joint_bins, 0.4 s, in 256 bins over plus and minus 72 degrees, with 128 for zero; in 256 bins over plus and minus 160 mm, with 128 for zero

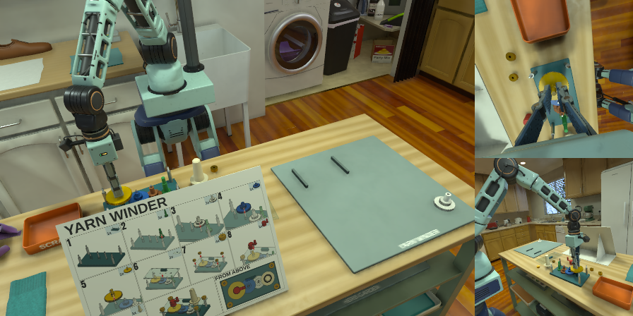R joints 24 33 -8 102 6 45 50, 461 -250 95, 0 0 -100, -100 -8 0, 14. Torso joints 379. Base. Camera 1272 -154 740, -75 25 -61, 36 93 -6

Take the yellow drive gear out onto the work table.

128 127 128 127 128 129 128 15 128 128 128 128
